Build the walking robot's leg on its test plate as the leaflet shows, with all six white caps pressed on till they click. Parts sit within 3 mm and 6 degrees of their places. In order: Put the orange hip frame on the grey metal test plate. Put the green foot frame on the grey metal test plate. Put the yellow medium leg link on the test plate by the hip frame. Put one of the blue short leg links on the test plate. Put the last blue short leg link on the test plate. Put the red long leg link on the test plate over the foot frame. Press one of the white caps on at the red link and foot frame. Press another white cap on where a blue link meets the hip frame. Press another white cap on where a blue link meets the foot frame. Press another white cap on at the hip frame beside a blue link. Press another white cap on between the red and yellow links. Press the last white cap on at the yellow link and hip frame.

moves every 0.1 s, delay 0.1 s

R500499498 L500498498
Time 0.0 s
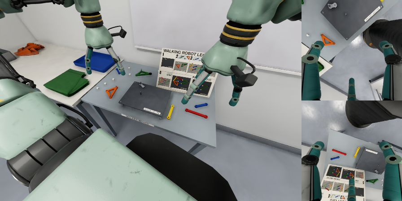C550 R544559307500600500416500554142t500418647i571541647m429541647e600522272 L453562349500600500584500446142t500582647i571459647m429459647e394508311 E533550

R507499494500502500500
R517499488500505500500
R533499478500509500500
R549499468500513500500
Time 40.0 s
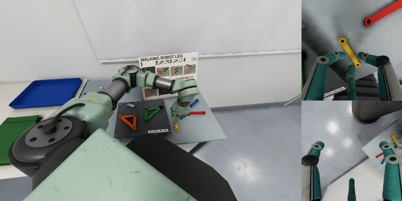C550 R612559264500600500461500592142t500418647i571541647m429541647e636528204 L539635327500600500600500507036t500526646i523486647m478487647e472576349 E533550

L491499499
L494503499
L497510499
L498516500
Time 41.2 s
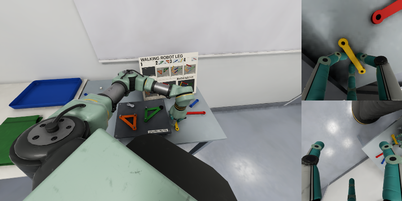C550 R612559264500600500461500592142t500418647i571541647m429541647e636528204 L537643327500600500600500506027t500522646i518489646m481489646e470581348 E533550

Lt500497500i497502500m503501500
Lm503501501
Lt500497501
Lt500501500i499501500m504502500
L498501500i501500500m504503500
Lm504503500
Lm504503500
Lt500498499i497501499m502502499
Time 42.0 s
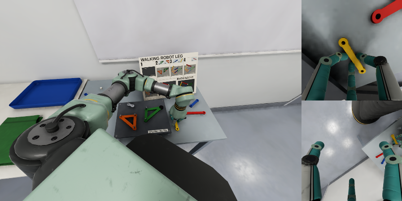C550 R612559264500600500461500592142t500418647i571541647m429541647e636528204 L537643327500600500600500506022t500522647i517490647m486491647e470581348 E533550

Lt500495498i494503497m504503497
Li495503498
Lt500496499
Li499502500m502503499
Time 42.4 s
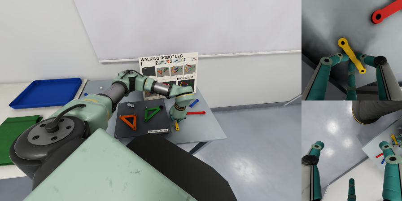C550 R612559264500600500461500592142t500418647i571541647m429541647e636528204 L537643327500600500600500506018t500520646i513491645m488492645e470581348 E533550

hold
hold
L498492500
L498481500
L498462500500502500500e502480506
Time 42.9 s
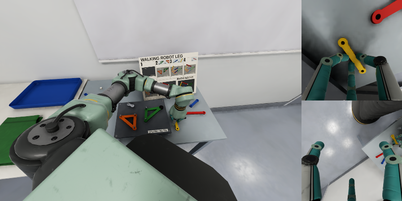C550 R612559264500600500461500592142t500418647i571541647m429541647e636528204 L537643327500600500600500506018t500521646i514491646m488492646e470581348 E533550

L495447500500504500500
L482438502501507500500i499503499m501504499
L465439504500509500500
L444454508500510500500
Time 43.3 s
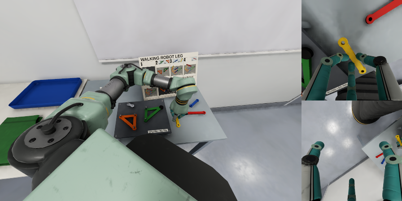C550 R612559264500600500461500592142t500418647i571541647m429541647e635528204 L535629327500600500600500503018t500521646i514491646m488492646e469572350 E533550

L429473510500510500500
L419488512500511501500
L416495512500511501500
L415498512499511501500
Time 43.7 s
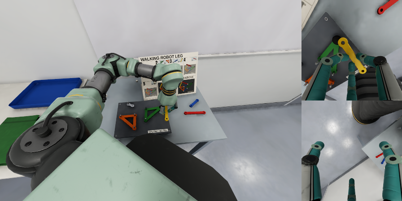C550 R612559264500600500461500592142t500418647i571541647m429541647e636528204 L516618331500600501600500492018t500521646i514492646m488493646e449563352 E533550

L414499512499510500500
L414500512500510500500
L414500511500510500500i500503499m501503499
L417500511500510501500
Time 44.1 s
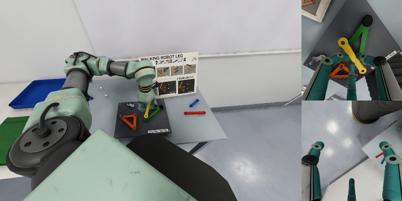C550 R612559264500600500461500592142t500418647i571541647m429541647e636528204 L490618335501600500598500480018t500521646i514492646m488493646e420560345 E533550

L422500510500509501500
L435499509500508501500
L449499506
L468499504500504500500
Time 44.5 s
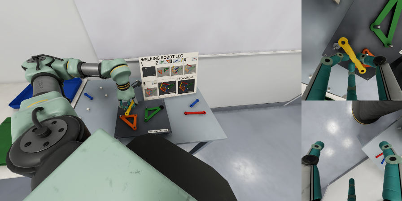C550 R612559264500600500461500592142t500418647i571541647m429541647e636528204 L465618338500600500595500470018t500521647i514492645m488493646e395556330 E533550

hold
hold
hold
hold
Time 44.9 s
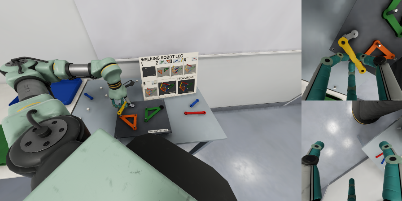C550 R612559264500600500461500592142t500418647i571541647m429541647e636528204 L457618340500600500594500467018t500521647i514492645m488493646e389555323 E533550

hold
hold
hold
L501498499
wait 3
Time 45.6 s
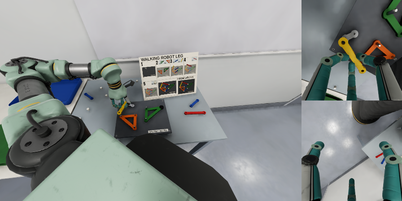C550 R612559264500600500461500592142t500418647i571541647m429541647e636528204 L457618339500600500594500467018t500521647i514492645m488493646e389555323 E533550

L500499498
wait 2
L500502499500499500500
L500504499500498500500
L500506499
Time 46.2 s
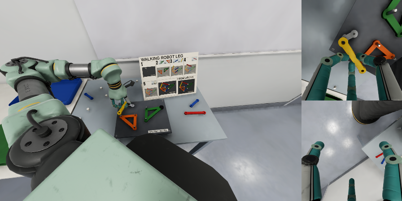C550 R612559264500600500461500592142t500418647i571541647m429541647e636528204 L457618339500600500594500467018t500521647i514492645m488493646e389555323 E533550

L500505499
L500505499
L500505499
L500507499
